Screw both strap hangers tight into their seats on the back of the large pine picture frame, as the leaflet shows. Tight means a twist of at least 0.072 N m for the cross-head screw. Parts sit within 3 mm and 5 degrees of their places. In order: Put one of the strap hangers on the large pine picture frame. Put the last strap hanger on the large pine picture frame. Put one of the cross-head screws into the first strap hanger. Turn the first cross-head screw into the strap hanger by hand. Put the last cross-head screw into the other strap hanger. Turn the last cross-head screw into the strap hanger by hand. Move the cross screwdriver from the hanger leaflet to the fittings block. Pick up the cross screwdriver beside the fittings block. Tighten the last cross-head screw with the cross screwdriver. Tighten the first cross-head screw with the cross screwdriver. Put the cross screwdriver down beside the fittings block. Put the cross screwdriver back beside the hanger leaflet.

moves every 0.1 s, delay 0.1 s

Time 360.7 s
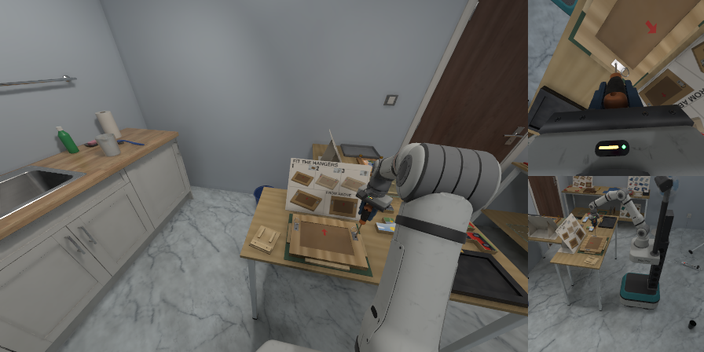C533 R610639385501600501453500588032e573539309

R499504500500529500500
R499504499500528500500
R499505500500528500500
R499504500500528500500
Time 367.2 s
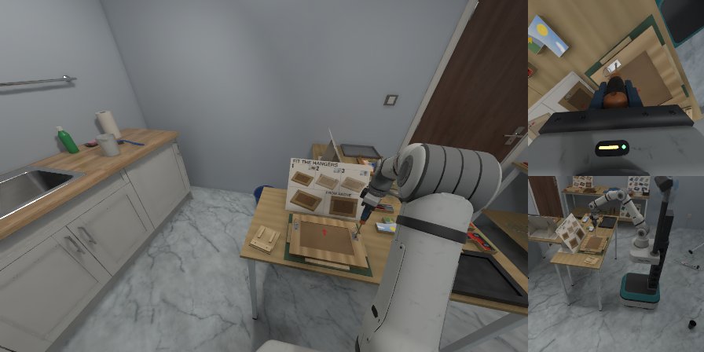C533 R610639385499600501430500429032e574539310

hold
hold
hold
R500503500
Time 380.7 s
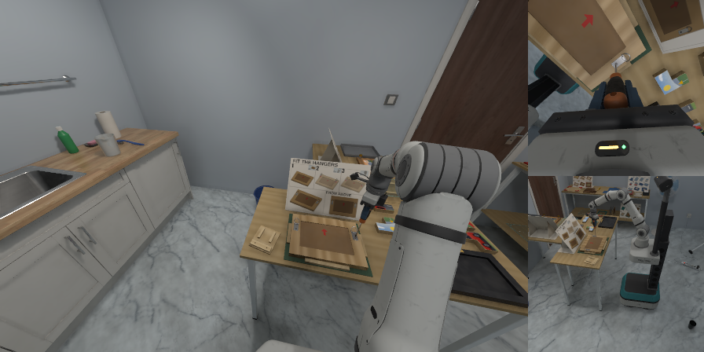C533 R609635385502600500569499572032e572538308

R481488503500495500500
R478493505499491501500
R476497504500488501500
R475500505500486500500
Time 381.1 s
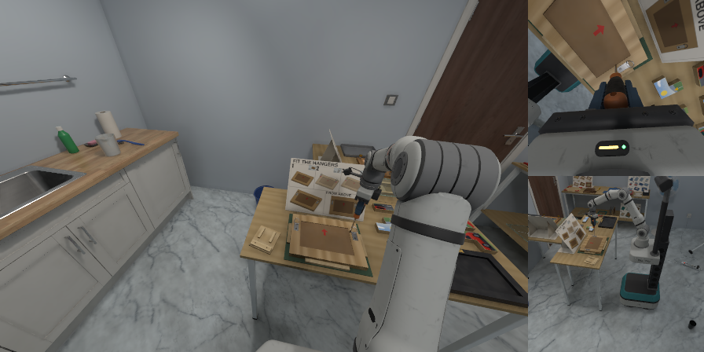C533 R600632386501600500560499580032e567536307

R474499505500486500500
R476499505500487501500
R478500505500487501500
R476500506500487500500
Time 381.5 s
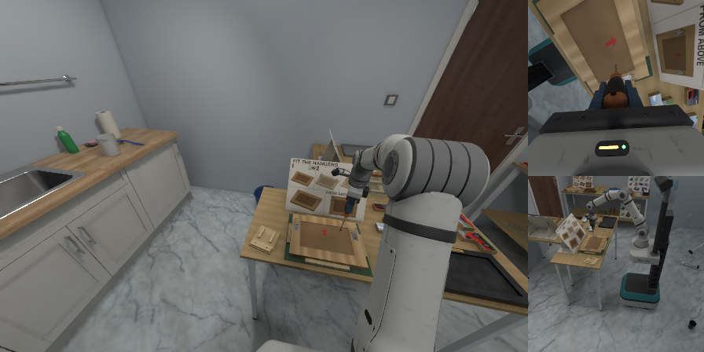C533 R590632388501600500543499590032e563535307

R475500506500487500500
R475500505500486500500
R477500505500486501500
R476500506500487501500
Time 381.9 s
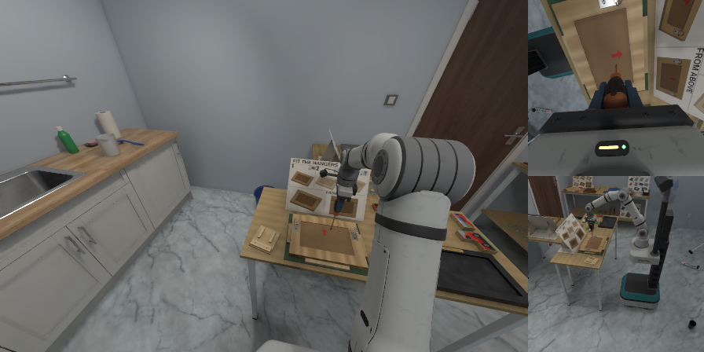C533 R579632391501600500524499597032e559535308

R473500506500487500500
R474500506500487500500
R475499505500486500500
R478499505500486501500
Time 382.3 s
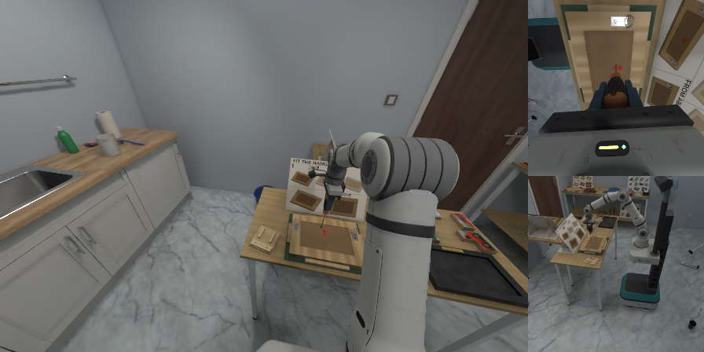C533 R569632393501600500505500600032e555535309

R478499505500487501500
R475500505500487500500
R475500506500487500500
R474500506500487500500
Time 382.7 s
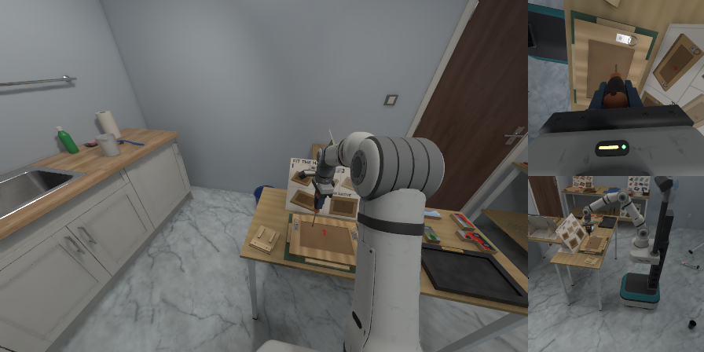C533 R558632395501600500486500599032e551536310

R477501506500487501500
R477501505500486501500
R477501505500487500500
R480504504500492500500
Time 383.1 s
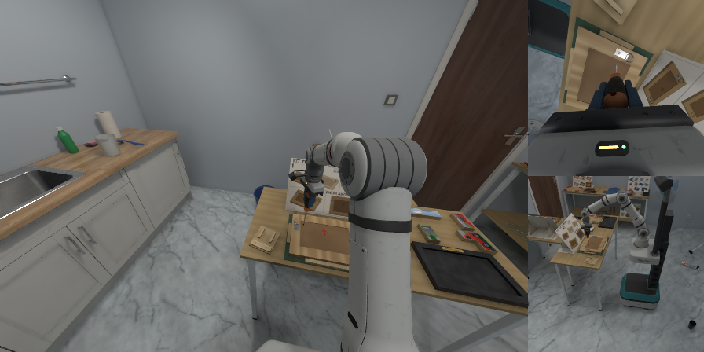C533 R549633397500600500467500594032e548537312

R484508503500496500500
R489508502
R492507501
hold
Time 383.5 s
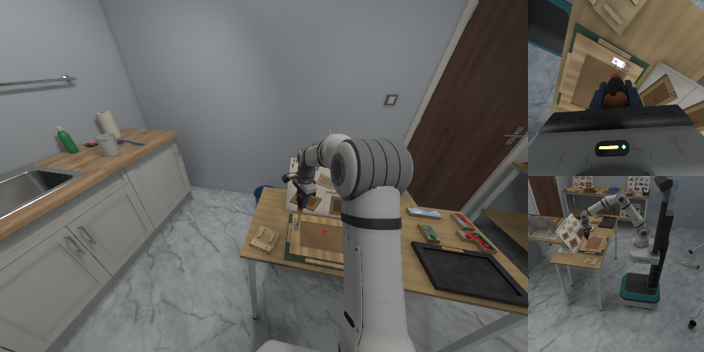C533 R543636398500600500464500593032e545538314

R499501500
hold
hold
R500500499
R501501499
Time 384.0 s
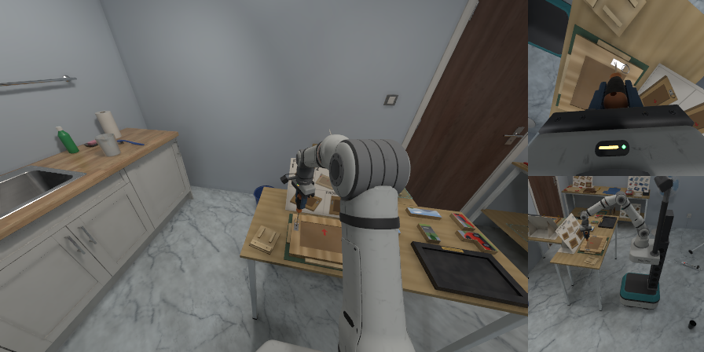C533 R543637398500600500464500593032e545538314

R500502500
R500502500
hold
hold
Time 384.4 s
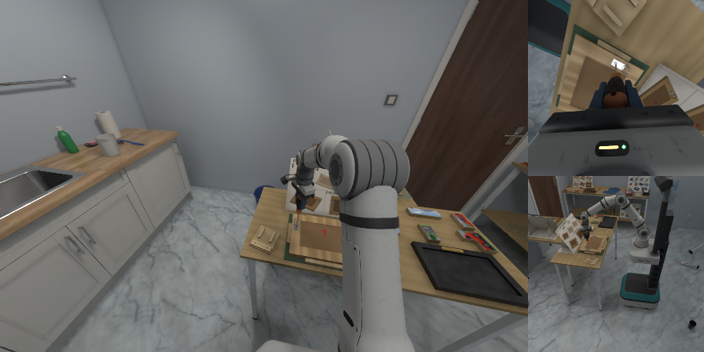C533 R543637398500600500464500593032e545538314

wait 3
R499500499
R499501498
R499502498
hold
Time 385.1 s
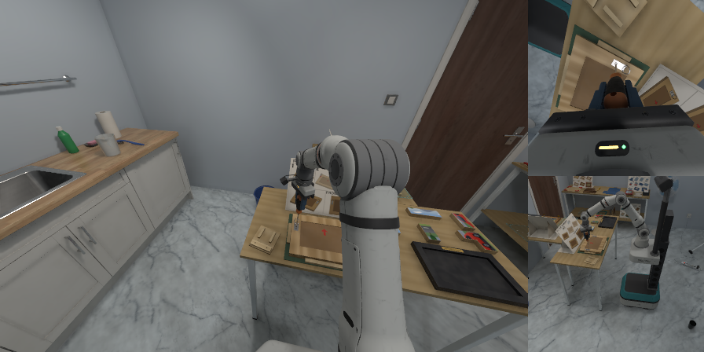C533 R543638398500600500464500593032e545538314

R500501500
R500501500
R500501500
hold
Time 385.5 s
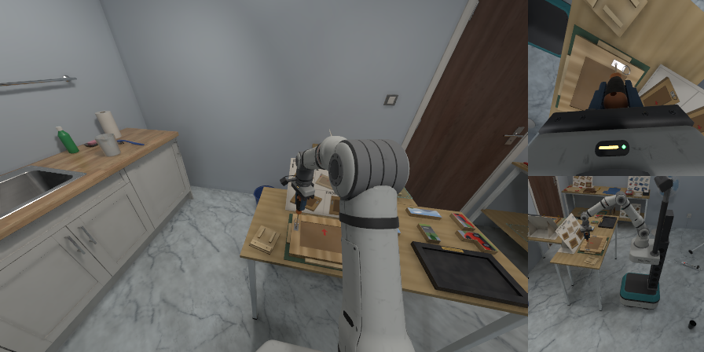C533 R543638398500600500464500593032e545538314

R500501500
hold
R500501499
R500501499
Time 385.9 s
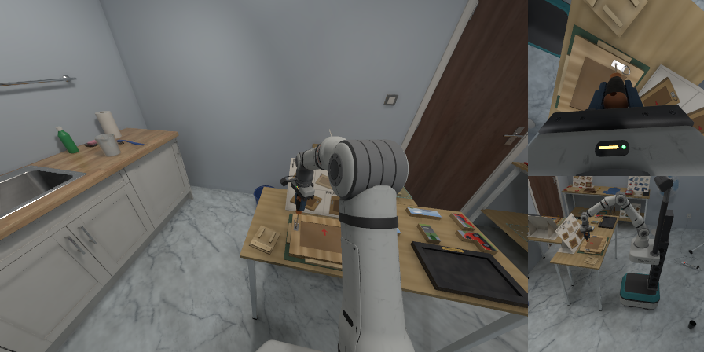C533 R543639398500600500464500593032e545539315

hold
R500501499
R500502499
hold
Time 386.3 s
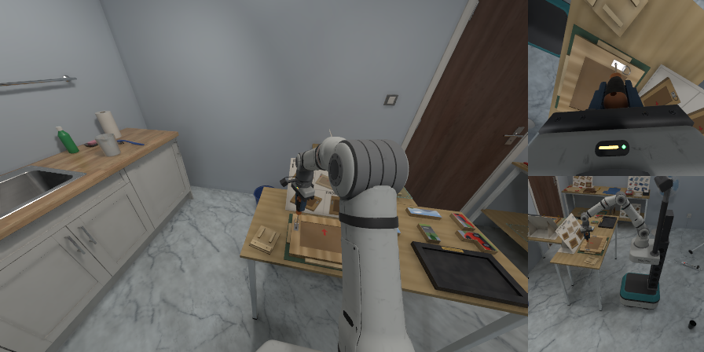C533 R543639398500600501464499593032e545539314

R500501500
hold
hold
hold
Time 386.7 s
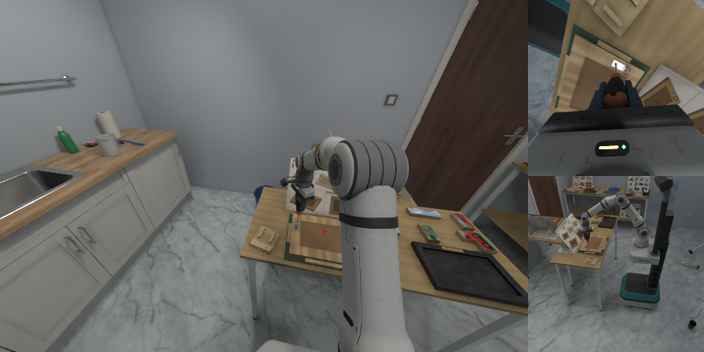C533 R543639398500600501464500593032e545539315

R500502500
hold
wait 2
R499503499500501500500
R499503499500502500500
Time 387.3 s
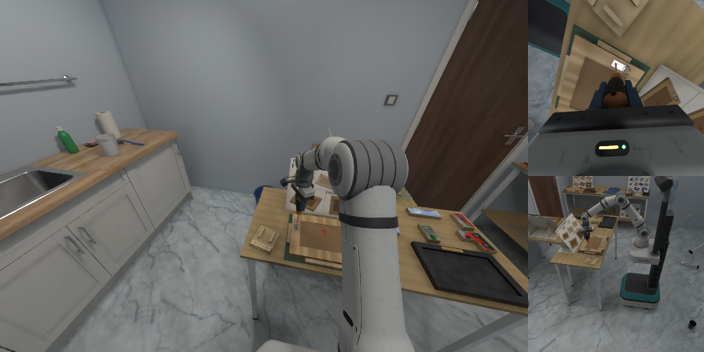C533 R543640398500600501464500593032e545539315

R499503499500503500500
R501503500499503501500
R501503501499503501500
R501503501499503501500
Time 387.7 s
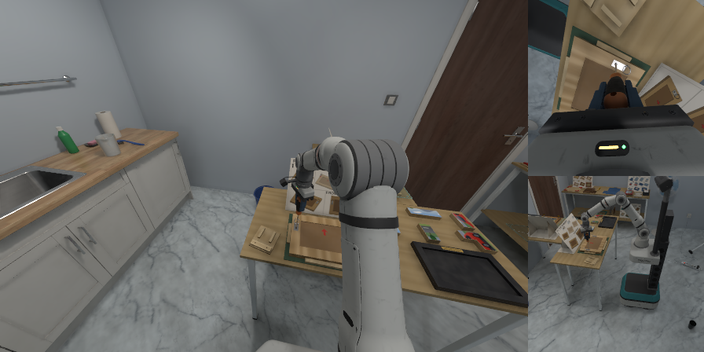C533 R543639398500600501468499595032e545539315

R500503500500503500500
hold
hold
R500503500500501500500
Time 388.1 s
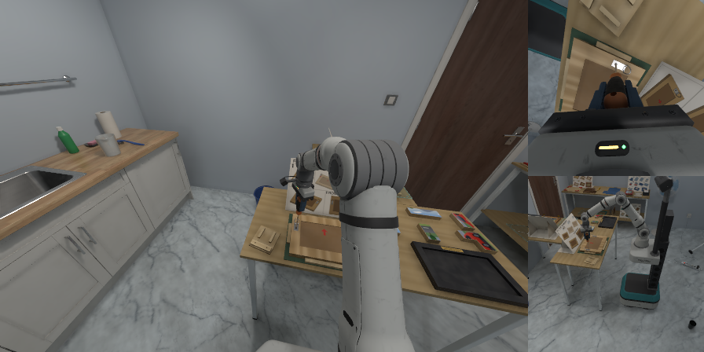C533 R543639398500600501470499595032e545539315

hold
R499503500500502500500
hold
hold
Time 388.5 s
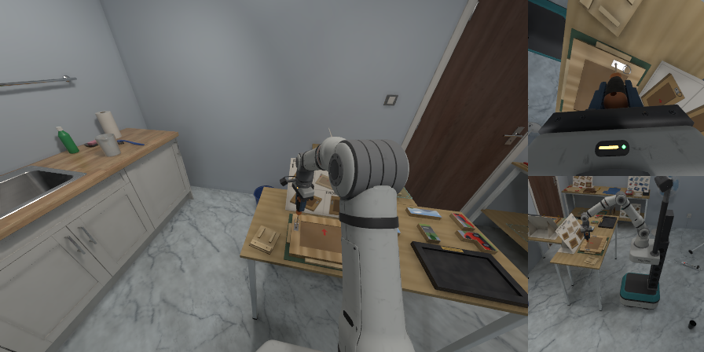C533 R543639398500600501472499596032e545539315

hold
R500502500500502501500
hold
R500502499
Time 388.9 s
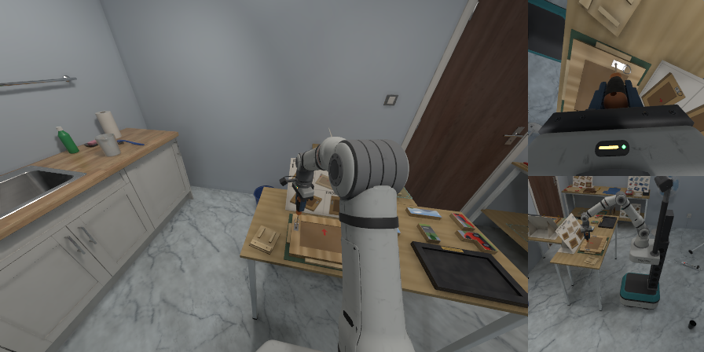C533 R543639398500600501473499596032e545539315

R499503501499502500500
R499503500499503500500
R499503500499503500500
R501503499500503501500
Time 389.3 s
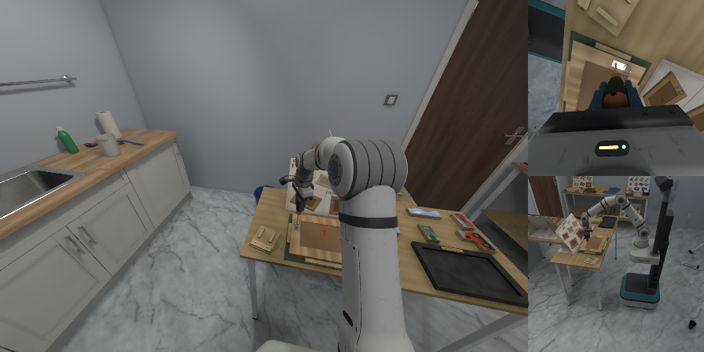C533 R543639398501600501476500597032e545539315

hold
R499503499500502500500
R500500500500500500500
hold
